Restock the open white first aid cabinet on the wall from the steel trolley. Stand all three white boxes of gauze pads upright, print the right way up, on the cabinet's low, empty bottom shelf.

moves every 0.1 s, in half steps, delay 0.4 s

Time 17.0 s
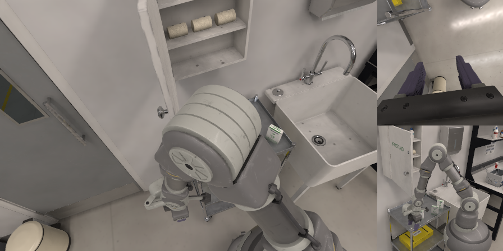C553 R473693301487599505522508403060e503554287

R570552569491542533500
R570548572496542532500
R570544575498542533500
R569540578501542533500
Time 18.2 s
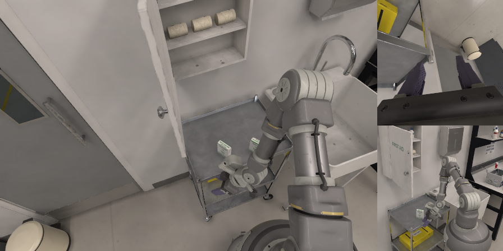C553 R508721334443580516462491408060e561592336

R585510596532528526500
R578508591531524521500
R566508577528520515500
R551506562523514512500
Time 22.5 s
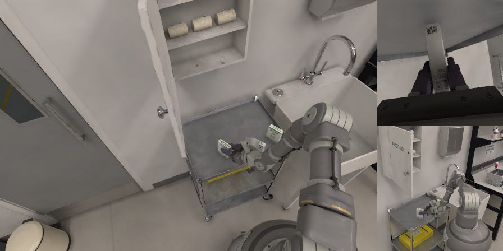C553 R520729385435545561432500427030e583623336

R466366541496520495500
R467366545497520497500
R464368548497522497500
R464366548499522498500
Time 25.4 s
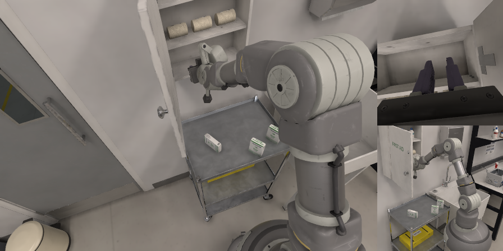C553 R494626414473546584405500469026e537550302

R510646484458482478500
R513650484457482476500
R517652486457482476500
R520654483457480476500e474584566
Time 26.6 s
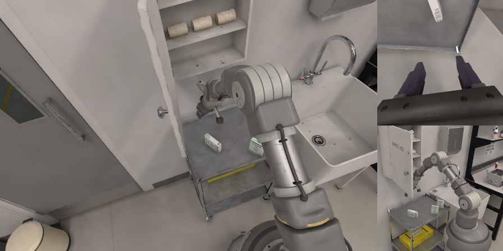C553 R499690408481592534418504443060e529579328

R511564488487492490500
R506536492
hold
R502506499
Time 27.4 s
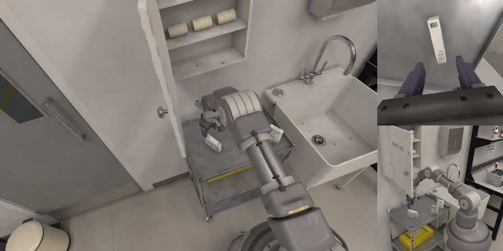C553 R503719403494600507426500433060e523605337

R495530504
R494554505
R494568505
R495576504
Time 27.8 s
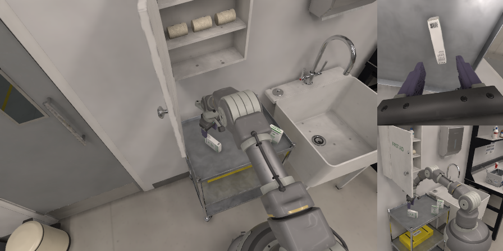C553 R503719403494600507426500433060e523606337

R497574503
R497566500
R499556498
R500544500
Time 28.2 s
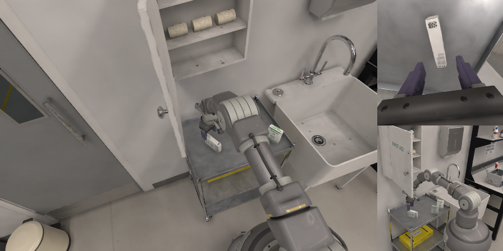C553 R502726404494600506426500433060e523612338

R503532500
R503518500
hold
hold
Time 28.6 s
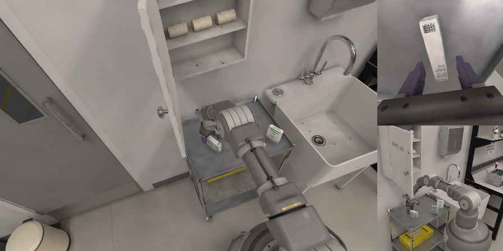C553 R502737404494600506426500433060e522622339

hold
R500500500500500500466
hold
hold
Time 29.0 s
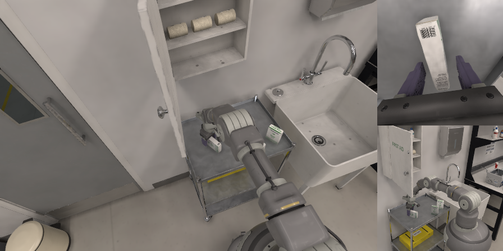C553 R502741404494600507426500433060e523626339

hold
hold
hold
hold
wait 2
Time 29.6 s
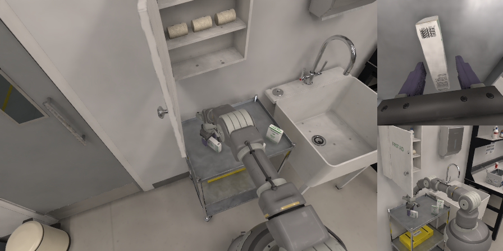C553 R502741404494600507426500433048e523627339

hold
R502486499
R502470499
R500442500501500502500
R498420501504502502500
R494394505515506506500
R491378508526510512500
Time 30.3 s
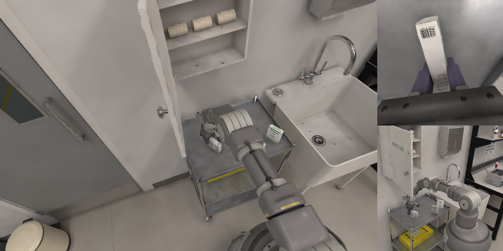C553 R502741404494600507426500433030e523626339

R488374510534512516500
R489376512539514519500
R486384514541514518500
R486388517542514520500
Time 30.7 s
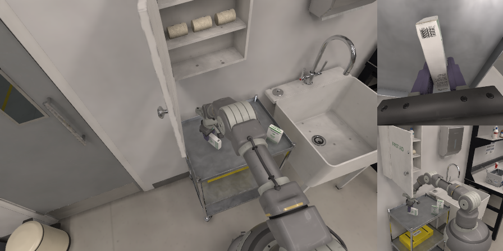C553 R502730405493599510425501433030e523615339

R487390516542514520500
R487390513542512520500
R488386510543512521500
R488382510543512521500
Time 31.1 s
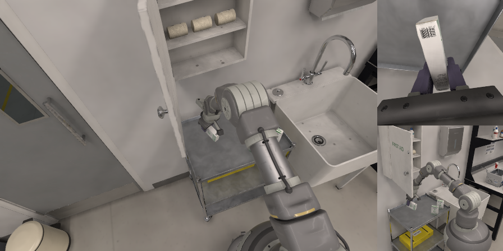C553 R500711407485594530420507440030e526594334

R491380508543512521500
R493380504543510521500
R494378502543510521500
R494378502543508524500
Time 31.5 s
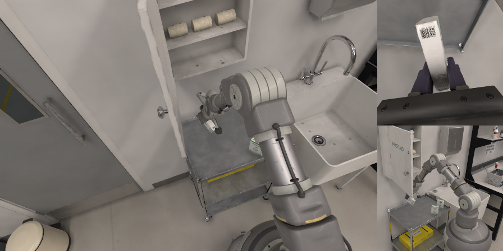C553 R498694409479583552415511448030e530580329

R495378504543508524500
R494380505543508524500e535466474
R492382506543506524500e529472479
R492384509543506527500
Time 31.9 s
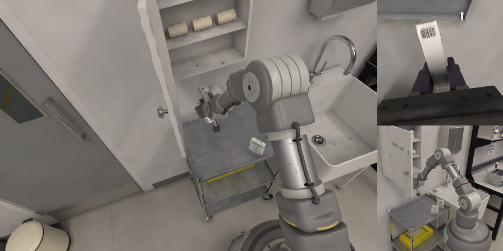C553 R496675410474565571411512456030e535569323

R492386509543504527500
R492390509543504527500
R489388509544504526500
R489390509543504524500
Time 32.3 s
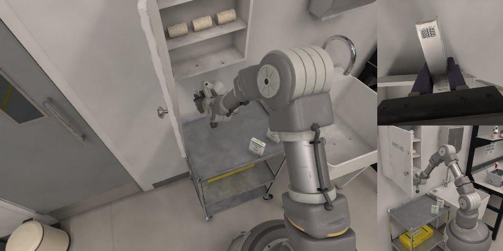C553 R495656411471543585408510463030e540563318

R491398508539504522500
R492410506534502519500
R494430505527502514500
R495450504519502510500
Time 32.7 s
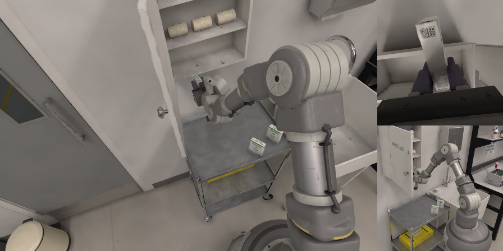C553 R494639412468519593406505467030e542560316

R497470503512500505500
hold
hold
R500498500
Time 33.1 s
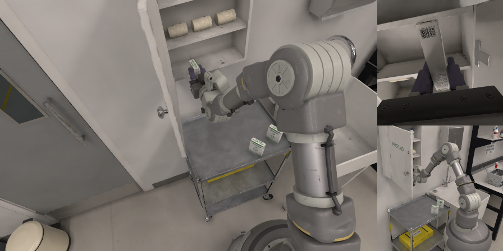C553 R493624413469497595405501469030e542559315

hold
hold
R495500512
R489500530
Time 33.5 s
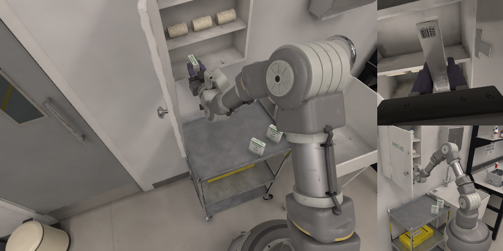C553 R492620413469492595405500469030e542559315

R481502552e496528527
R475504567e494538534
R474504576
R477502579
R477500576
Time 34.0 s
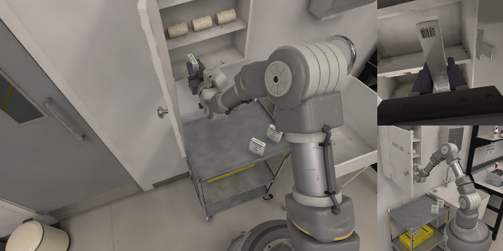C553 R491621416469491595405500469030e541560316

R480500571
R481502562
R484506552
R486512543
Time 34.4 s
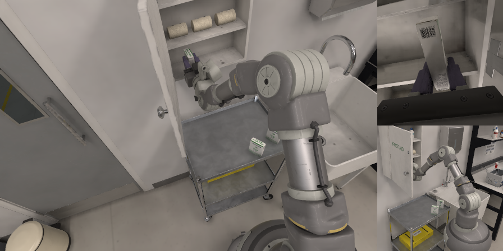C553 R488621426469491595405500469030e540566321

R490514535
R495516525
R497516515
R498512507
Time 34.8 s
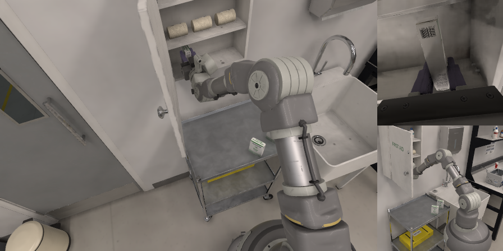C553 R484622438469491595405500469030e538573326

hold
hold
hold
R498502501500500500530
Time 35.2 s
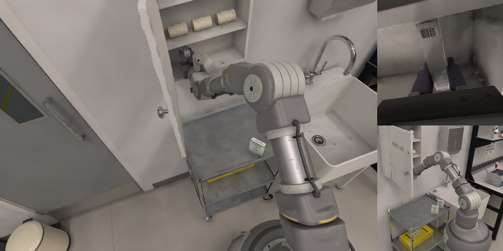C553 R483624442469491595405500469030e536577329

hold
hold
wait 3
R500498497
hold
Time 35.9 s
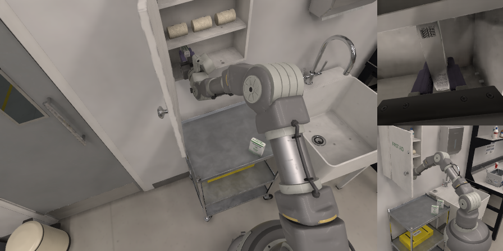C553 R483625442469491595405500469030e536578329

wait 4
R502498499
hold
hold
R504498486
R509498470
R517500445
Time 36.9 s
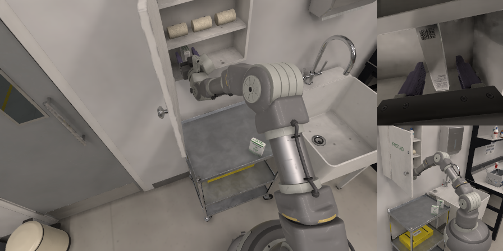C553 R483625442469491595405500469060e536578329

R527502423
R539510406497498500500e532448466
R551520395496496498500e540448464
R565540400495490497500
R578562412492486494500
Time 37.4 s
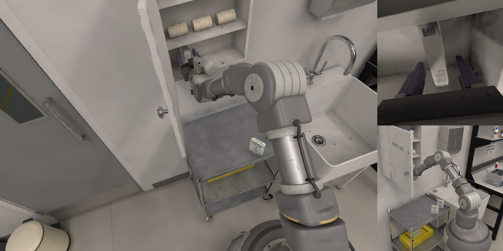C553 R484625438469491595405500469060e537576328

R588580427491484492500
R594592441488482492500
R596600444488482492500
R598604445487482490500
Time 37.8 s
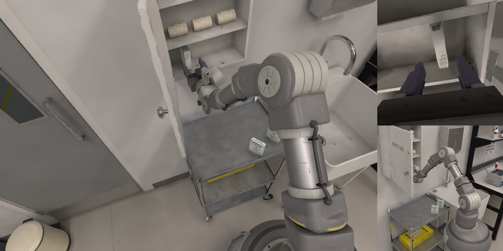C553 R491628423467493594405501467060e542568322

R600606448487482490500
R603608452487484490500
R607606451487484490500e576544520
R609608449485484491500
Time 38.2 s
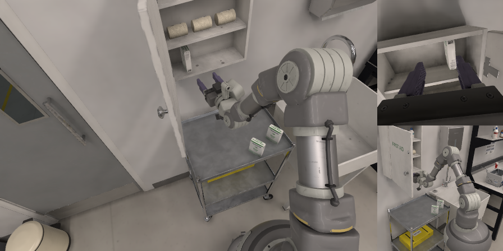C553 R505641413459500591409503459060e551568323

R609606449485484491500
R607608451484484490500
R603608452485484489500
R597608451485484489500
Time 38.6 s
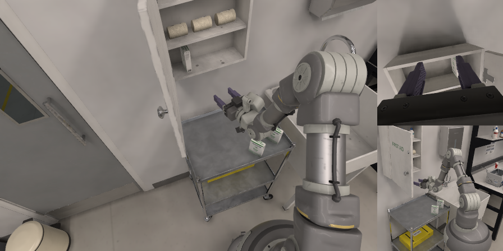C553 R521657405452508587413505451060e561574326

R595606445484484490500
R595606442483484488500
R592608442483482488500
R591610443483482488500
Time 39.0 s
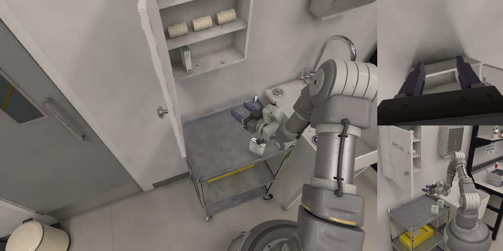C553 R538674398445517582418505444060e573582328

R591614443483482488500
R591614443483482488500
R589614442484482490500
R587612441484482490500
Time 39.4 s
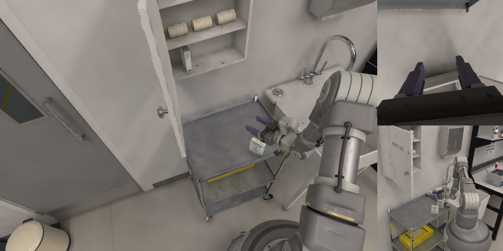C553 R552691389439527575423505436060e581592330

R578604446485484491500
R566592451488486492500
R551574461492490494500
R537554472493494495500
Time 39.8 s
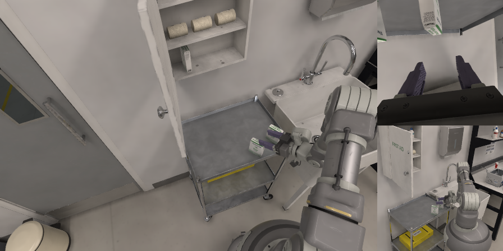C553 R567708381434537566430503428060e589604331

R523532484
hold
hold
hold
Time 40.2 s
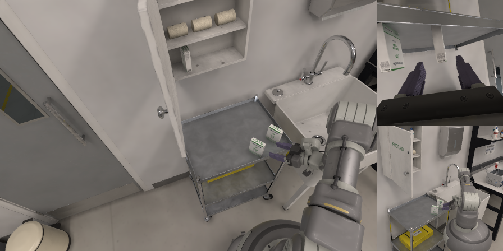C553 R578724373431544557437500423060e594617330

hold
R491504508
R481508515
R465514529
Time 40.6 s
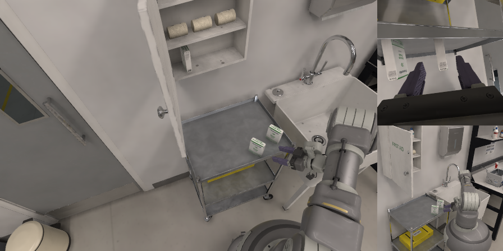C553 R581728371430545556438500422060e595621330

R449518539
R442518546
R442518546
R445514543
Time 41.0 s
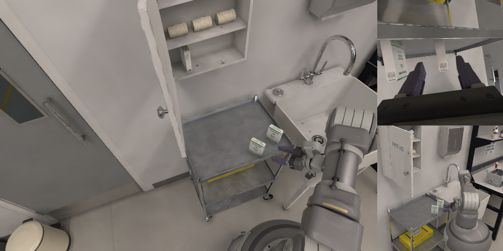C553 R579728372430546556438500422060e595621330

R449512539
R454508533
R462504529
R470502520
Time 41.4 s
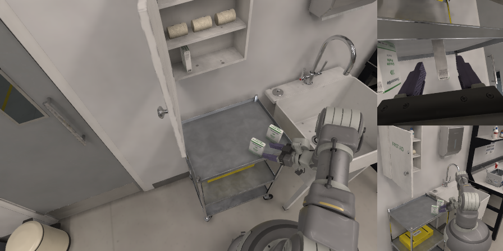C553 R571731379430546555438500422060e590624333

R477500513
hold
R493498504
hold
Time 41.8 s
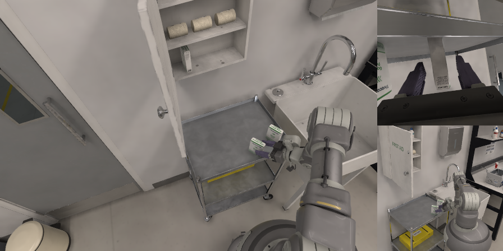C553 R563733385430546555438500422060e586625335

hold
hold
R500500500500500500467
hold
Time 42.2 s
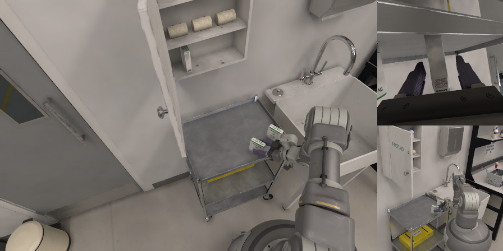C553 R561733386431546556437500422060e584625336

hold
hold
hold
hold
hold
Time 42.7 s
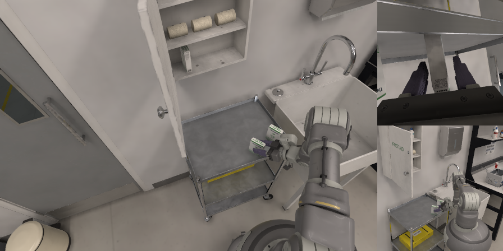C553 R561733386431546556437500422039e584625336

hold
R500486500
R498470501
R495442504500502500500e500442497
R486420509500506500500
R474396519500510500500
R460382527500512500500
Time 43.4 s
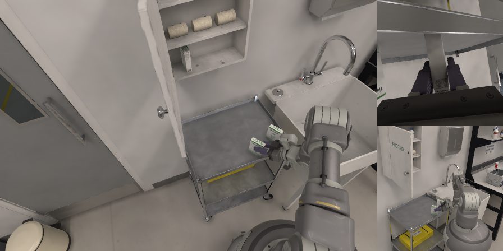C553 R561732386431546556437500422030e584625336

R449374539500516500500
R445372543500518500500
R439374545500520500500
R439376545499522498500
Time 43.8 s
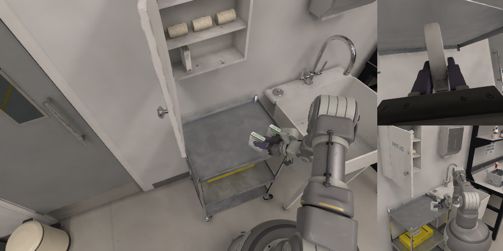C553 R559720388433546558434500425030e583614336

R435376543499522498500
R432376540500524500500
R431374539500524500500
R431374539500524500500
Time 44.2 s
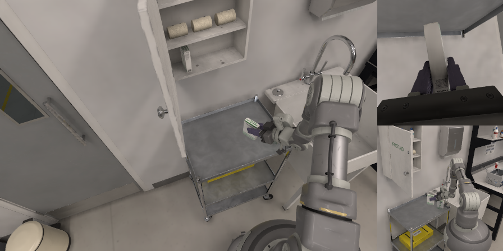C553 R551700395439546565427500431030e575595334

R431374542500522500500
R430372545500522500500
R429374540500522500500
R428374536503524500500
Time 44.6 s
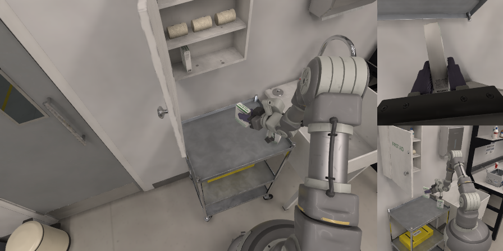C553 R540681401448547572419500441030e565577328

R430376535503522500500
R432376538503522500500
R432378538501520502500
R434380536501518502500
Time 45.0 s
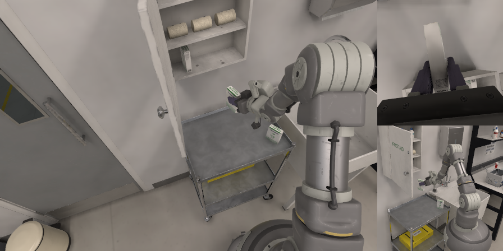C553 R529661408457547577413500451030e555563319

R439390533501516502500
R448402528501512502500
R461424522501510502500
R474444516
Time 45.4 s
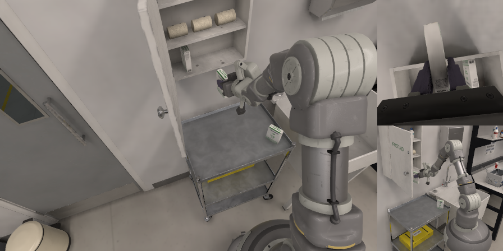C553 R519642414466546582408500462030e546554309

R484466508
hold
hold
hold
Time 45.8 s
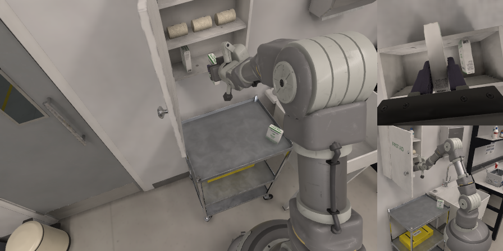C553 R511628418472546584405500468030e540550303

hold
R496498514
R491498530
R486498553
R482498569
